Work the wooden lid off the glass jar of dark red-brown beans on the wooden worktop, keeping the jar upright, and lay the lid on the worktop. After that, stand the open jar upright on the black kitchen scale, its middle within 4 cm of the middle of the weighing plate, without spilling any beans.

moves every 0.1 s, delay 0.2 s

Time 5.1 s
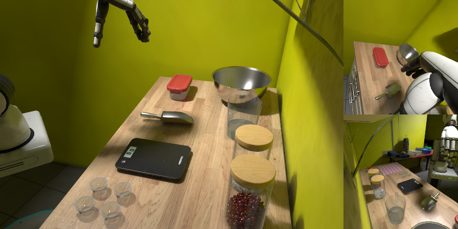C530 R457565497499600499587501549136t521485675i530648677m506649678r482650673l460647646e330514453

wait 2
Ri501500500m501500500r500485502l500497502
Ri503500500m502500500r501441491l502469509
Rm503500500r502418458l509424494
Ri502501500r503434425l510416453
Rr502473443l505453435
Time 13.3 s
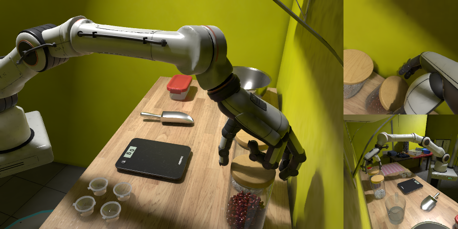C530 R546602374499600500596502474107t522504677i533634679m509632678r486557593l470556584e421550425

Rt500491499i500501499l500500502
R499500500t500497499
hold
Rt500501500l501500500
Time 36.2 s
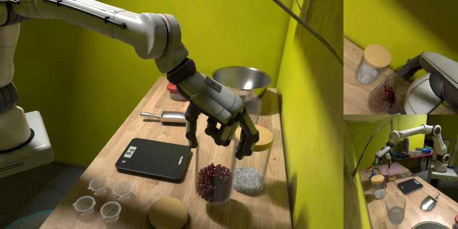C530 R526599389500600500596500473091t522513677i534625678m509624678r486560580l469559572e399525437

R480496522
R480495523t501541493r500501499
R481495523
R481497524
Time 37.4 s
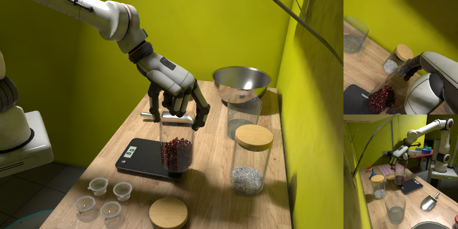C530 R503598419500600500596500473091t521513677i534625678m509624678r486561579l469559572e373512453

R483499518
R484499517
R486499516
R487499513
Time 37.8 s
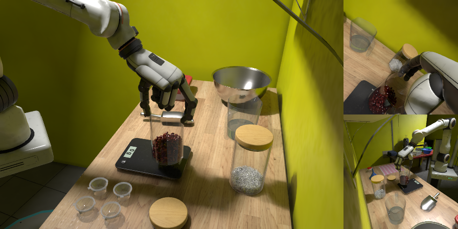C530 R495599428499600500596500473091t521513677i534625678m509624678r486561579l469559572e363510457

R488500510
R490502508
R492504506
R493506505
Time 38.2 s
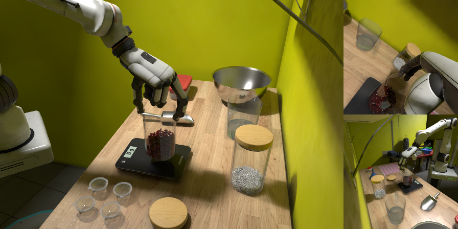C530 R490600433499600500596501473091t521513677i534625678m509624678r486561579l469559572e358510458

R494507504
R495506504
R497503503
R497501502
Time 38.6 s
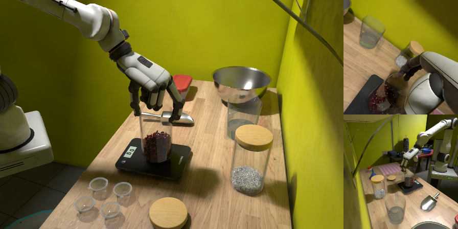C530 R488604435499600500596501473091t521513677i534625678m509624678r486561579l469559572e357510459

R498500501
hold
R499497500
hold
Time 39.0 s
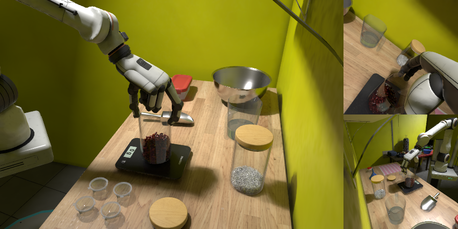C530 R487605435499600500596501473091t521513677i534625678m509624678r486561579l469559572e357510459

hold
R499499500
R499500500
R499501500
R500500500
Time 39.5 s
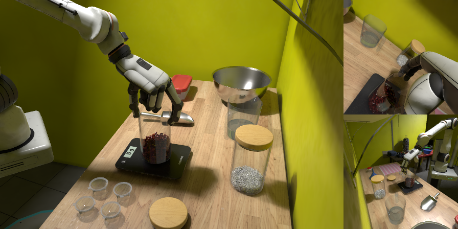C530 R487605435499600500596501473091t521513677i534625678m509624678r486561579l469559572e357510459

R499500500
R499500500
hold
R499499500
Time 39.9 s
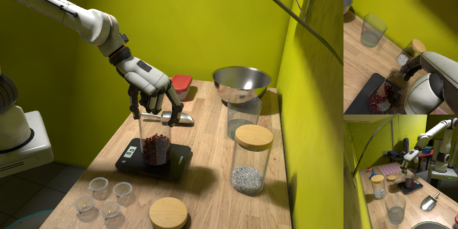C530 R487606435499600500596501473091t521513677i534625678m509624678r486561579l469559572e357510459

hold
hold
Rt501534496i498484500m501481497
Rt501528497i498487500m501484498
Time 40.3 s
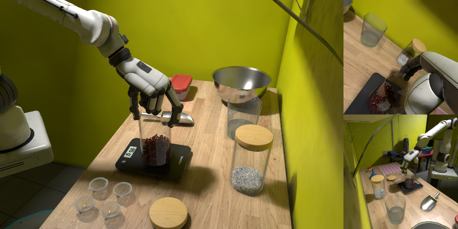C530 R487607435499600500596501473091t521513677i534625678m509624678r486561579l469559572e357510459

R499501500t500514499i499494500m500492499
Rt500501500i500499500m499500500
Rt500499500i500501500m500501500
Ri500501500m500501500
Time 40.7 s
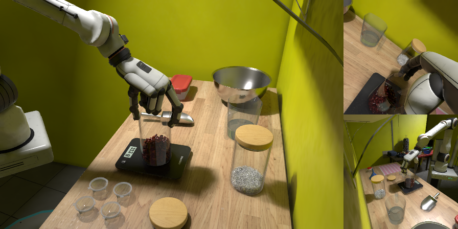C530 R487607435499600500596501473092t521512677i534625678m509624678r486561579l469559572e357510459

Rt500499500i500502500m500502500
Rt500498500i500503500m500502500
Rt500489500i500509500m500508500r500498505l500498504
Rt500486500i500512500m501513500
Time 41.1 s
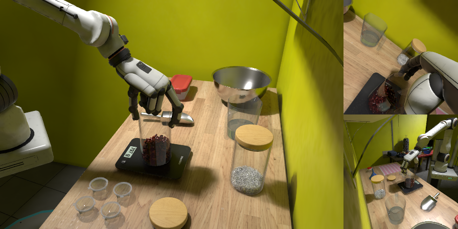C530 R487607435499600500596501473097t521509677i534628678m508627678r486561579l469559572e357510459

Rt500487500i499509500m501512500r500496506l501498508
Rt500494500i500505500m500505500r500498507l501498506
Ri500501500m500499500r500499506l500500504
Ri500498500r500501505l500500502
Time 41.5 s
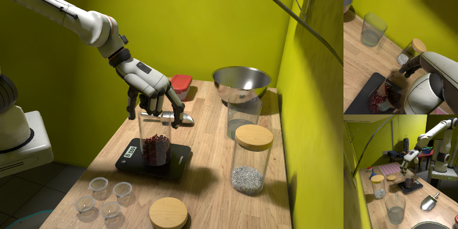C530 R487607435499600500596501473126t521494677i534641678m509641678r486557586l469556579e357510459

Rm500499500r500500503l500500503
Rr500500503
hold
Rl501499501
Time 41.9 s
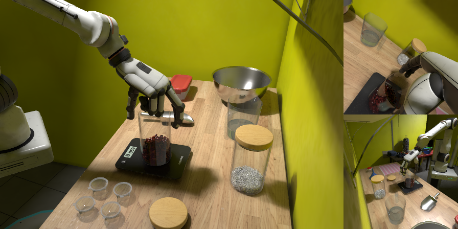C530 R487607435499600500596501473124t521493677i534639678m509639678r486557593l469556584e357510459

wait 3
R500500500
hold
R500500500
hold
hold
R499498500
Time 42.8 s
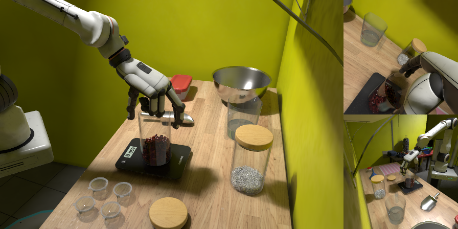C530 R487608435499600500596501473124t521493677i534639678m509639678r486557594l470555585e358510458

R499495500t500499500i500501500m500501500
R499492500
R499489500t500499500i500502500m500502500
R500485500t500499500
R501481500t500498500i500502500m500503500
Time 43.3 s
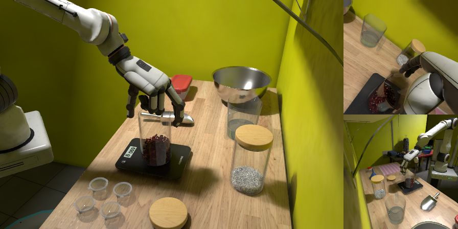C530 R487605435499600500596501473126t521492677i534640678m509640678r486557594l470555585e357510459

R500478500m500502500
R499475501t500497500i500502500m500503500
R498472501i500502500
R498470502t500498500i500502500m500503500
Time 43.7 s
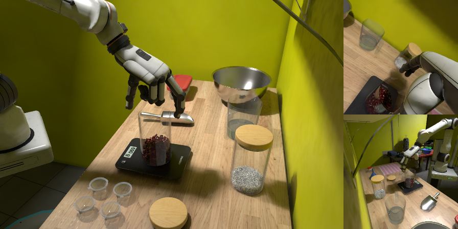C530 R487596435499600500596501473133t521490677i534643678m509643678r486557594l470555585e354510459

R496469506500498500500t500498500i500502500
R493469512500496500500t501498500i500502500m500503500
R490472517500494501500t501498499i500502499m500503500
R488476521500494501500t500498499
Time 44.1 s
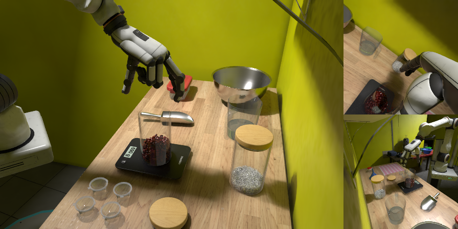C530 R486584437500600500597500475136t521487676i534646678m509646678r486557594l470555585e351510460

R487481521500494500500
R486483521501493500500i500501500m500501500
R485485521501493501500t500499500
R485487521501494501500
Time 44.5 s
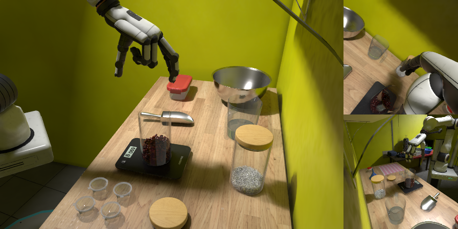C530 R481575446500600499599500484136t521485675i534648677m509649678r486557594l470555585e345510460

R486490522501495501500
R487492521501495501500
R487494520500496500500
R487496518500496500500
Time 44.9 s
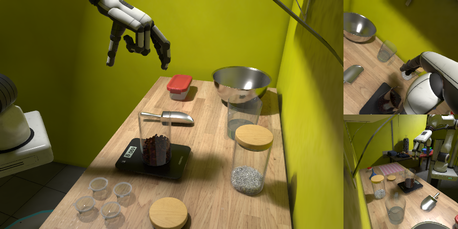C530 R474569456499600500600501494136t521484675i534649677m509649678r486557594l470555585e337512460

R489497515501497501500
R492499512501498501500
R494500508501498501500
R497500505
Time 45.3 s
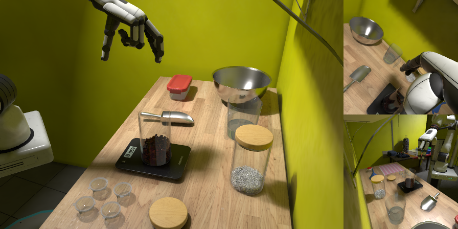C530 R470568463499600499600501497136t521484675i534649677m509649678r486557594l470555585e333512459

R499500502
R500500501500500500500
hold
hold
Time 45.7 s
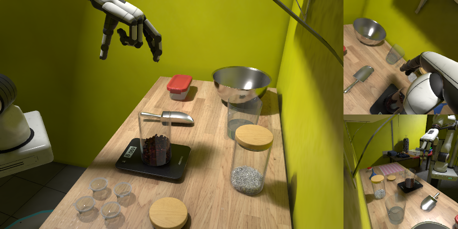C530 R469568465499600500600501499136t521484675i534649677m509649678r486557594l470555585e332513459

hold
hold
hold
hold
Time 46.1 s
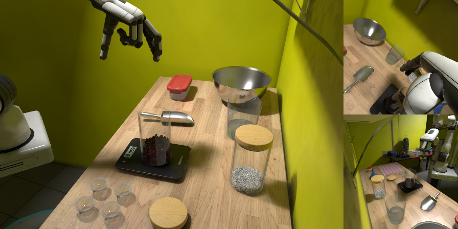C530 R469568465499600500600501499136t521484675i534649677m509649678r486557594l470555585e332513459

hold
hold
hold
hold
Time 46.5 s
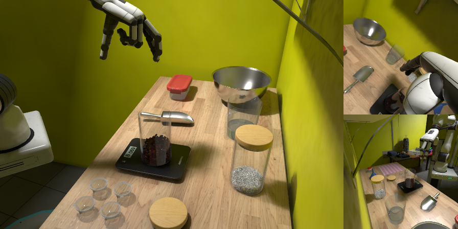C530 R469568465499600500600501499136t521484675i534649677m509649678r486557594l470555585e332513459

done
